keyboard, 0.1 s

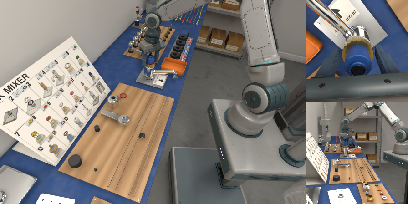R 31 536 753, 0 100 0, -82 0 -57, 63. Camera 641, 6 75 66, 100 -9 0

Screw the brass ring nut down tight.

> x12
